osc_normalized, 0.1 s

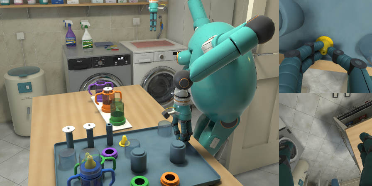R 336 -284 338, 0 0 -100, 0 100 0, 126, tips 0 -75 146, 12 74 147, -12 74 147. L 208 557 40, -1 0 -100, 50 -87 -1, 6, tips 0 11 146, 12 -11 147, -12 -12 147. Base. Camera 300 1451 580, 7 -93 -37, -100 -7 0

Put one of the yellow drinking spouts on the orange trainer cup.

[0.000, 0.000, 0.000, 0.000, 0.000, 0.000, -1.00, 0.000, 0.000, 0.000, 0.000, 0.000, 0.000, 0.000, 0.000, 0.000, -0.002, 0.003, -0.003, 0.000, 0.000, 0.000, 1.00, 0.000, -0.021, -0.008, 0.000, 0.010, -0.010, 0.000, 0.009, -0.009, 0.000, 0.000, 0.000]
